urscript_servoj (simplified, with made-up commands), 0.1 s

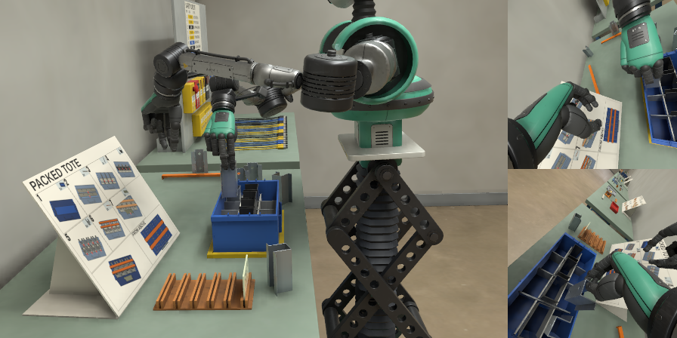R joints 61 15 -67 100 71 -70 -13, 366 141 182, -2 2 -100, 3 100 2, 0, tips 15 40 124, 23 52 125, 6 52 125, -10 43 56, -22 42 51. L joints 80 71 -71 99 108 -67 -35, 484 265 264, 1 0 -100, -51 86 -1, 24, tips 15 -27 124, 24 -67 125, 6 -66 125, -10 -40 66, -22 -39 59. Torso joints 356. Base. Camera 215 1448 507, 7 -97 -25, -100 -6 -4
right: servoj([1.0644, 0.2540, -1.1770, 1.7442, 1.2419, -1.2222, -0.2277])
right: rq_move(255)
right: set_thumb([0.015, 0.040, 0.124])
right: set_index([0.023, 0.052, 0.125])
right: set_middle([0.006, 0.052, 0.125])
right: set_ring([-0.010, 0.043, 0.056])
right: set_little([-0.022, 0.042, 0.051])
left: servoj([1.3889, 1.2331, -1.2378, 1.7285, 1.8785, -1.1615, -0.6110])
left: rq_move(191)
left: set_thumb([0.015, -0.027, 0.124])
left: set_index([0.024, -0.067, 0.125])
left: set_middle([0.006, -0.066, 0.125])
left: set_ring([-0.010, -0.040, 0.066])
left: set_little([-0.022, -0.039, 0.059])
set_torso([0.356])
set_base([0.000, 0.000, 0.0000])

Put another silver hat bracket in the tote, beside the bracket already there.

right: servoj([1.0104, 0.2641, -1.2116, 1.7226, 1.2019, -1.1669, -0.2631])
right: set_thumb([0.020, 0.076, 0.103])
right: set_index([0.018, 0.031, 0.115])
right: set_middle([0.005, 0.035, 0.114])
right: set_ring([-0.010, 0.042, 0.056])
right: set_little([-0.021, 0.042, 0.051])
left: servoj([1.3890, 1.2335, -1.2377, 1.7295, 1.8783, -1.1614, -0.6104])
left: set_ring([-0.010, -0.040, 0.065])
left: set_little([-0.021, -0.039, 0.060])
set_base([0.000, 0.000, 0.0001])
